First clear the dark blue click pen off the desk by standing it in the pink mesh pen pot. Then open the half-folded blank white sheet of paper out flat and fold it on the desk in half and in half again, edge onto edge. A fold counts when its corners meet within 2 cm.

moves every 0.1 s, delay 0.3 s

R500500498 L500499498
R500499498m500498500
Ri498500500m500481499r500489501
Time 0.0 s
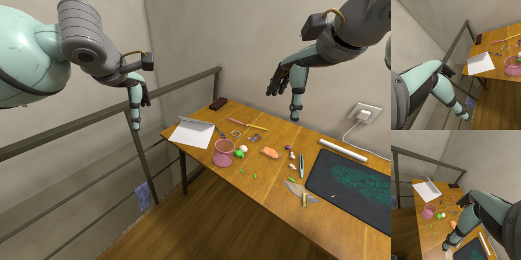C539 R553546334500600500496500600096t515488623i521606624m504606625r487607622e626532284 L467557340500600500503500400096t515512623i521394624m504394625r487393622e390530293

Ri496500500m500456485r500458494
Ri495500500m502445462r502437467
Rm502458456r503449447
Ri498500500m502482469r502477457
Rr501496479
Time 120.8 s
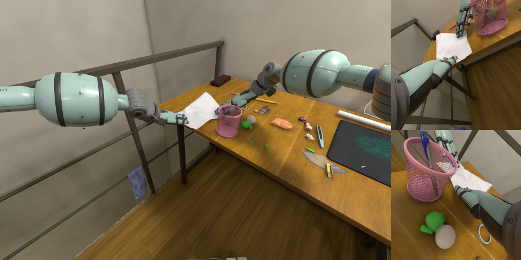C538 R550597391510599497409511539029t555604574i527643597m504653602r483645597e595527309 L479601369501600502450503414033t556396575i526355595m504342595r482353596e401529301

L501493498i501502503m501504508
Rm500485513 L501487498e507494503
L501482498i500500501m501502504e506492502
Rm500486512 L502479499i499500499m501501502r500499499e506493502
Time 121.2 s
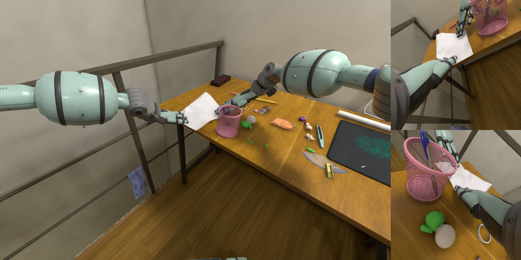C538 R550597391510599497409510539029t555604574i527643597m505653603r483645597e595527309 L479600369501600501450501413031t556396575i527357597m504345599r482356598e401528301

L502476499i499499498e505493501
L501473499500500500500i500498497e504492500
L501472499i500498497m500499498
L501474499
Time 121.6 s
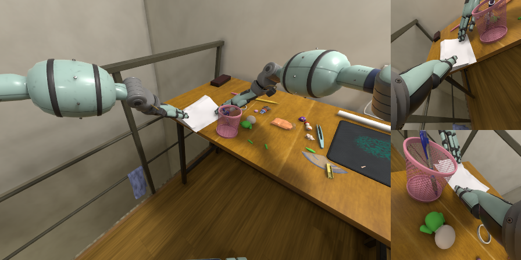C538 R550597391510599497409510539029t555604574i527643597m505653602r483645597e595527309 L479591369500600500450500414029t556396575i526358599m505346602r482356598e401523300

L501481499
L500489499m500499498
Rm500485514 L500495499m500498497
hold
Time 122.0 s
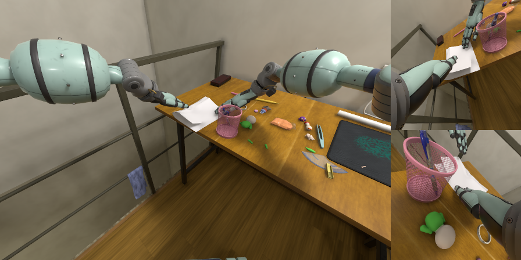C538 R550597391510599497409511539029t555604574i527643597m505653602r483645597e595527309 L480581368500600500450500414028t556396575i526359600m505348604r482355598e401518298

Lm500497497
hold
Lm500497496
Lm500498497
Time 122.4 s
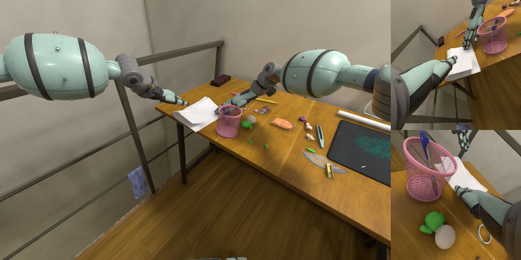C538 R550597391510599497409511539029t555604574i527643597m505653602r483645598e595527309 L480580368500600500450500414028t556396575i526359600m505348605r482355598e401518298

Lm500500499
Rm500486514 Lm500501501
L501500500
hold
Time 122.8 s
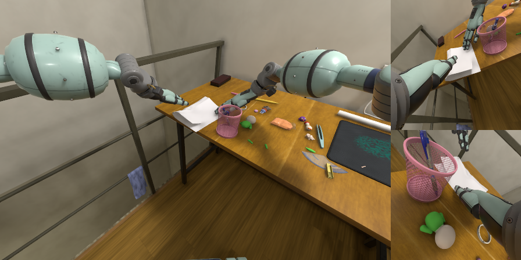C538 R550597391510599497409511539029t555604574i527643597m504653602r483645598e595527309 L480580368500600500450500414029t556396575i526359600m505346601r482355598e401518298

hold
Rm499486513
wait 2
L503502501500498500500
L507505503500495500500
L514510508500491500500
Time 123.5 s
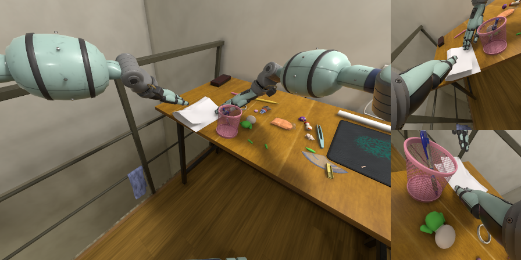C538 R550597391510599497409510539029t555604574i527643597m504653602r483645597e595527309 L480580369500600500450500414029t556396575i526359600m505347602r482355598e401518298

Rm500487512 L521514512500487500500
L525516513500485500500e539506521
L525518513500484500500e541507520
L518518511501487500500
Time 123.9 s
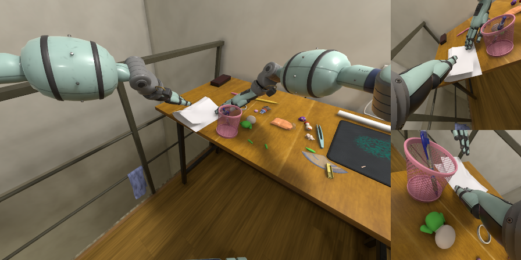C538 R550597391510599497409510539029t555604574i527643597m504653602r483645597e595527309 L485583372501600500461500408029t556396575i526359600m505347602r482355598e407518302

L511520507501492500500
L504519504501496500500
L501519502
L499518501500500500500
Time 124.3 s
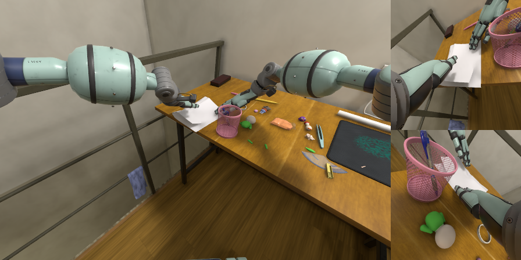C538 R550597391510599497409510539029t555604574i527643597m504653602r483645598e595527309 L493591376501600500478500402029t556396575i526359600m505347602r482355598e419520307

L499517500
L499514500
L499512500
L499510499
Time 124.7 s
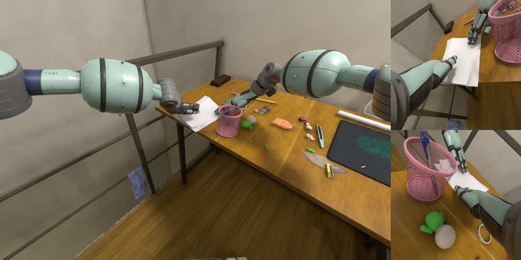C538 R550597391510599497409511539029t555604574i527643597m504653602r483645598e595527309 L493598377501600500479500402029t556396575i526359600m505347602r482355598e420524308

L499509499
L499506499i501497496m499503504
L499503499i501497496m499504504
L499496499i501497495m499505505r500502502e509500503
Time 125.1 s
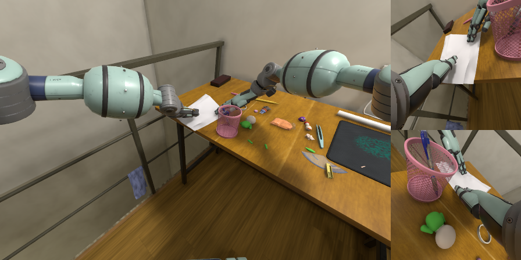C538 R550597391510599497409511539029t555604574i527643597m504653602r483645597e595527309 L493601378501600503479503402031t556396575i526358599m505344599r482354596e420526309

L500487498i501498497m499505506
L498480496i500499498
Rm500487512 L495477493
L490480488m500499499r500499499
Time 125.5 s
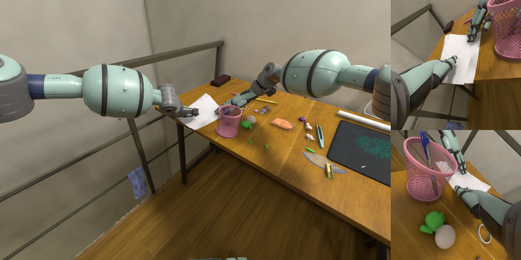C538 R550597391510599497409510539029t555604574i527643597m505653602r483645597e595527309 L493598377501600501479501402029t556396575i527357598m504347602r482356598e420524308

L487485483m501498497
L487493484
L490503489
L494512495
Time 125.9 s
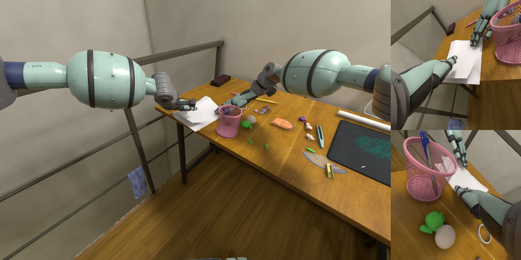C538 R550597391510599497409511539029t555604574i527643597m505653602r483645597e595527309 L489590373501600501479501402028t556396575i526359600m504348603r482355598e415519305

L497517499e505510505
Rm500487513 L499519501e507511506
L500518501e507514507
L500516500
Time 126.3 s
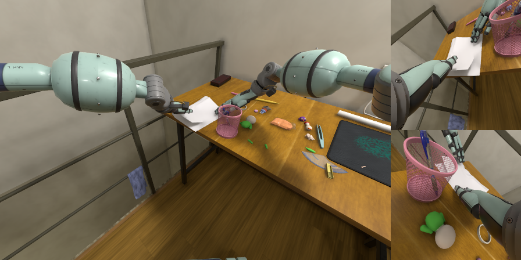C538 R550597391510599497409511539029t555604574i527643597m505653602r483645597e595527309 L486594370501600500479500402029t556396575i526359600m505347602r482355598e412520304

L499513499
L499511499
L499509499m500501502
L499508499i501498497m500502504
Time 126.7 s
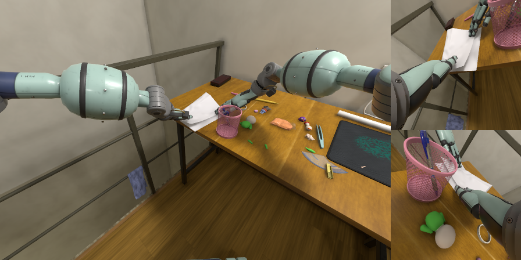C538 R550597391510599497409511539029t555604574i527643597m504654602r483645597e595527309 L486600371501600501479501402030t556396575i526359600m505345600r482355597e412523305

Lm500503505
L500506499i501498497m500505506
Lm500504504
Li501498496
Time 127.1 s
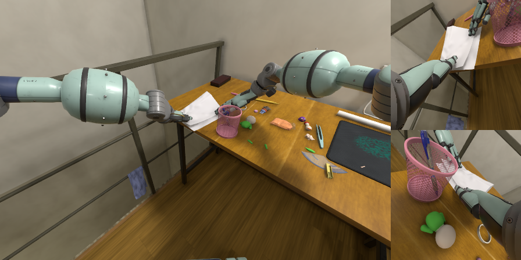C538 R550597391510599497409511539029t555604574i527643597m504654602r483645597e595527309 L486601371501600503479503402031t556396575i526357598m504343598r482355597e412525306

Li501499497m500503504
Li500499498
hold
Rm501486513 Li500498497m500504504
R502507497 Lm501505504
R502505497 Li500498496m501505504
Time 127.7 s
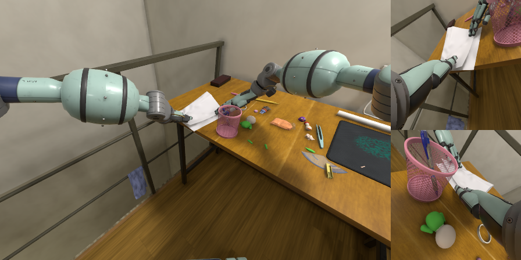C538 R550597391510599497409511539029t555604574i527643597m504654602r483645597e595527309 L486601371501600504479504402031t556396575i527357598m504344599r482355597e412525306

R502501497 Lm501504503
R503496497 Li500498497m501503502
R503491497 Lm501502501
R502486498m500491508 Lm500501500
R502482498498502497500m499496504 Lm500501499
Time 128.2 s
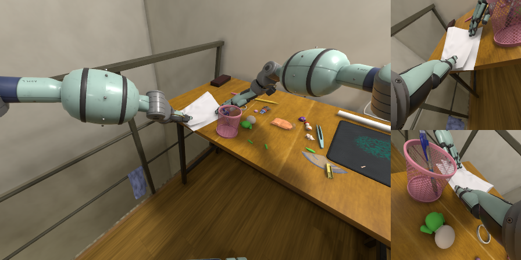C538 R550596391512599495409512539027t555604574i527643597m505650606r483645598e594526309 L486601371501600504479504402031t556396575i526358598m504344599r482355597e412524305

R503478497498503497500m499504497 L498506498i501497496m500500498
R505476495498504496500m499509492 L497505500496499501500m500499497
R506474493498505495500m500508492 L496505503496497501500m500499496
R506473493498506495500m500508492 L495505505496496501500i500498496m500499496
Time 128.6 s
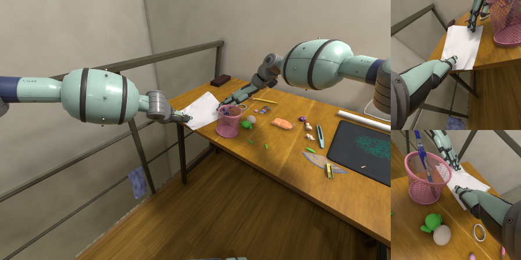C539 R551589390515599493410516540024t555604574i527643597m505643613r483645598e593522309 L486601371501600504479504402031t556396575i526357598m505344598r482355597e412524305

R505474493498505496500 L494504507497495501500i500498495m499500497
R504480494498504496500 L493503507497495501500i500498495m499501499r499502502
R503487495499503497500 L495503506497495501500i500498494m499502504r499502503
R502492497 L497500503i500497494m500503506r499503503
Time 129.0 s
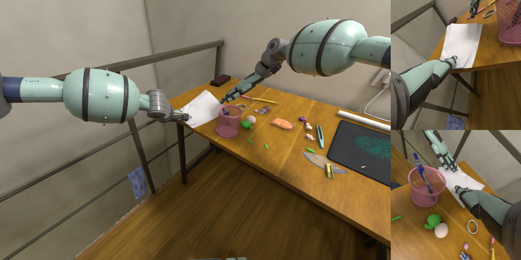C539 R554578388520597489414523546029t555604574i527643597m504653603r483645598e593515306 L484602374501600503483503401033t556396575i527355595m505342594r483354595e413525306

L498496500i500499497m500503506r499504505
L499490498i499501503m500504506
L499485498m500505508r499503503e505496501
L500477498i499504506m500504505r500501500e505492500
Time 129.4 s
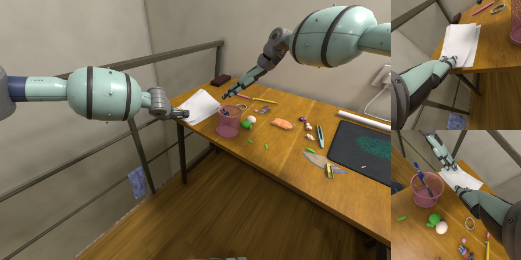C539 R555574387522597487416526548029t555604574i527643597m504654602r483645598e592512305 L483601376500600501487501401034t556396575i528352590m504343597r483355597e413525306

L501471498m500501502r500499498e504491499
L501469498r500498498e504491499
L500469499m500499498e504492499
L499474499m500499498e504495500
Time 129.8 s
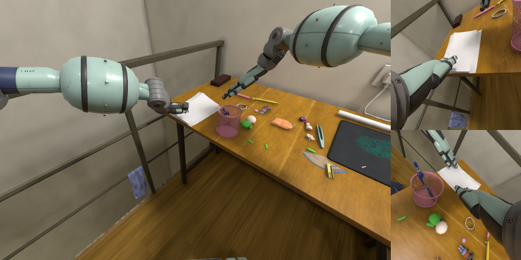C539 R555574387522597487416526548029t555604574i527643597m504654602r483645598e592512305 L483593375500600500487500401030t556396575i526356596m504348603r482357599e413520304

L500481499m500498497e504498501
L500489499m500498497
hold
hold
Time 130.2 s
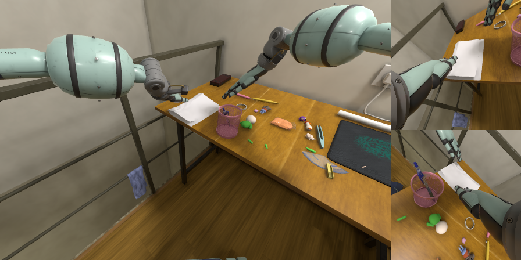C539 R555574387522597487416526548029t555604574i527643597m504654602r483645598e592512305 L483582375500600500487500401029t556396575i526356597m504348605r482356598e413515303

hold
L500499498
hold
hold
R500498497 L499498498
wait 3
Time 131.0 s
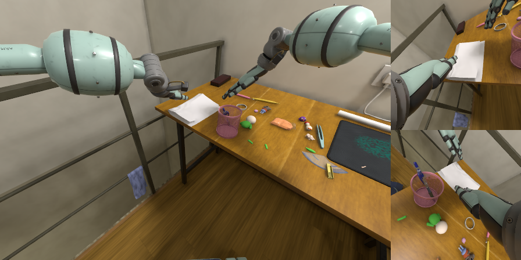C539 R555575387522597487416526548029t555604574i527643597m504654602r483645598e592512305 L483581375500600500487500401029t556396575i526356597m504349605r482356598e413514302

L502502502
L505504508500501499500
L509508516500502500500
L511511523500503500500
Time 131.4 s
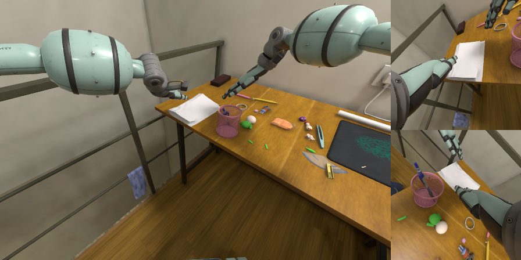C539 R555574387522597487416526548029t555604574i527643597m504654602r483645598e593512305 L483581376500600500487500401029t556396575i526356597m504349605r482356598e413514303

L513513527500504500500
L513514528500504500500
L512514524501504500500
L509514518501503500500e526521510
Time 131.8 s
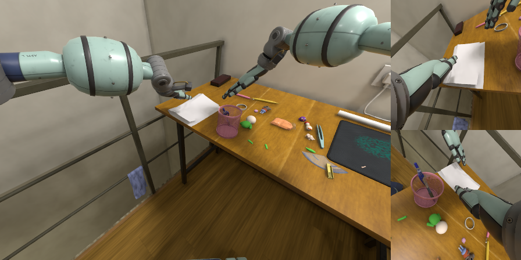C539 R555574387522597487416526548029t555604574i527643597m504654602r483645598e592512305 L487586385500600499483499401029t556396575i526356597m504349605r482356598e420520307

L506514510
L503514503
R500499497 L502512498
L501510496
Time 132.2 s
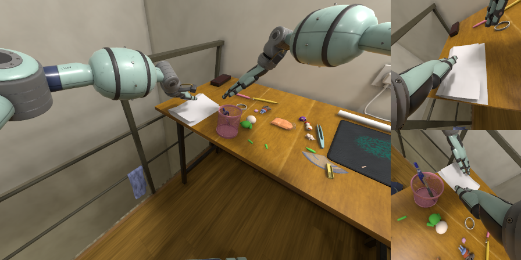C539 R555574387522597487416526548029t555604574i527643597m504654602r483645598e593512305 L491592394500600499479499402029t556396575i526356597m504349605r482356598e428526310

L502507496
L503505495
L504504495
L503504494
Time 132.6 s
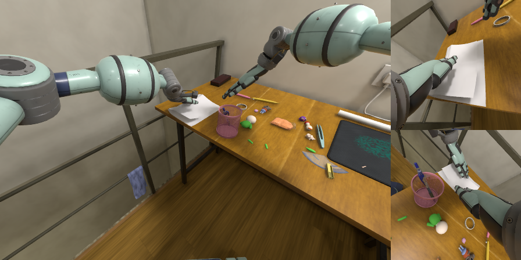C539 R555574387522597487416526548029t555604574i527643597m504654602r483645598e593512305 L492596394500600500479500402029t556396575i526356597m504349605r482356598e429528311

L503505494
L503505494m500497495
L503505495m501497495
L503506495m501497496
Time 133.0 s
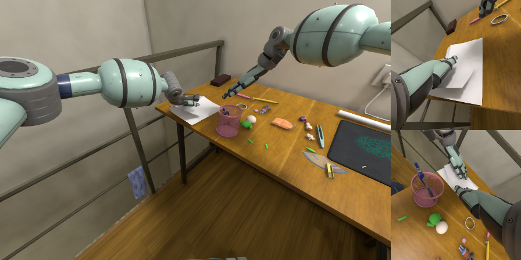C539 R555574387522597487416526548029t555604574i527643597m504654602r483645598e593512305 L494598392500600500479500402029t556396575i526356597m504348604r482356598e429529311

L503507495m502497495
L502508495m502498495
L502507496m502499496
L501506496m503499497r501500501
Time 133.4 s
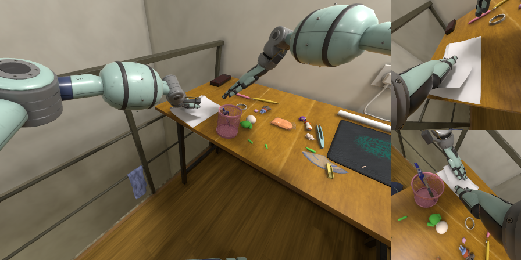C539 R555574387522597487416526548029t555604574i527643597m504654602r483645598e593512305 L495600391500600501480501402031t556396575i526356597m503345600r482355597e429529311

Lm503500498
Lm502502501r501502502
Li501502502m501504504r501503503
Li501502503m500505506
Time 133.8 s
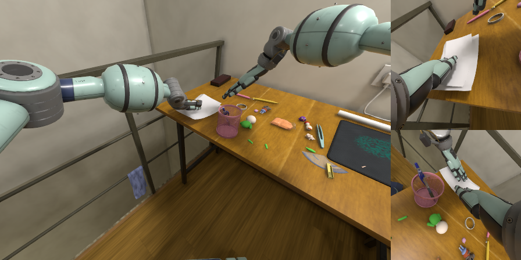C539 R555574387522597487416526548029t555604574i527643597m504654602r483645598e593512305 L495601391501600502480502402033t556396575i526355595m505342594r482353595e429530312

Li501503503r501503503
Lm500505507r501503504
Lm499505507
Lm499505508r501503503
Li500502502r501503503
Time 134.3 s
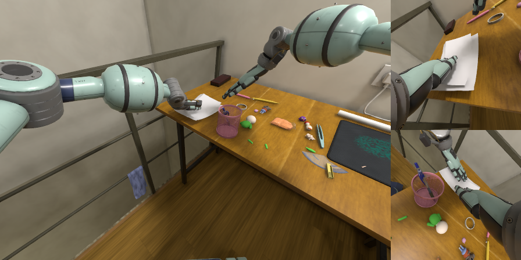C539 R555574387522597487416526548029t555604574i527643597m504654602r483645598e593512305 L495601391501600502479502402032t556396575i527356596m506344596r482354596e429530312

Lm499506508
Li500501502m499507508
Lm499508509r500502502
hold
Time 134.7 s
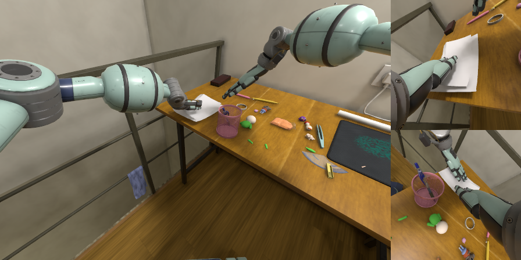C538 R555574387522597487416526548029t555604574i527643597m504654602r483645598e593512305 L496601391501600503479503402031t556396575i527358597m505344598r483356598e429530312

Lm500509510
Li500501500m500509510r500501501
Li501500500
Li500500499m500510511r500500501
Li500499499
Lm500511512
Lr501500500
